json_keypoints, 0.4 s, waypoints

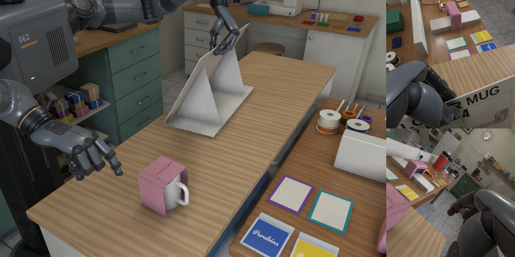R 493 -315 179, 34 -2 -94, 94 -2 34, 54, tips 17 -2 123, 28 94 125, 6 44 75, -13 40 67. L 569 258 255, -34 -36 -87, -94 11 32, 0, tips 16 -37 124, 24 -51 125, 6 -51 124, -13 -50 122. Camera 855 -725 616, -29 79 -54, 94 35 0
{"right": {"points": [451.9, -312.7, 291.7, 457.9, -314.3, 166.2, 527.7, -315.7, 191.6], "thumb": [16.7, -1.7, 123.4], "index": [27.9, 94.1, 125.1], "middle": [5.6, 43.9, 75.0], "ring": [-13.1, 40.3, 66.9]}, "left": {"points": [609.6, 301.7, 359.5, 559.4, 259.4, 258.6, 578.2, 257.3, 252.1], "thumb": [16.4, -37.0, 123.6], "index": [23.8, -51.1, 125.1], "middle": [5.6, -51.0, 124.2], "ring": [-12.8, -50.1, 121.8]}}

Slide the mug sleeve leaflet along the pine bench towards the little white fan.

{"right": {"points": [452.3, -313.1, 292.0, 458.2, -314.6, 166.7, 527.3, -315.8, 191.4], "thumb": [16.8, -1.2, 123.8], "index": [27.8, 93.4, 125.7], "middle": [5.6, 43.9, 75.7], "ring": [-13.1, 41.0, 66.8]}, "left": {"points": [594.9, 224.2, 359.2, 546.0, 179.6, 258.6, 565.0, 178.1, 252.1], "thumb": [19.6, -58.4, 114.9], "index": [23.0, -38.4, 119.9], "middle": [5.6, -45.3, 121.1], "ring": [-12.8, -44.5, 119.2]}}
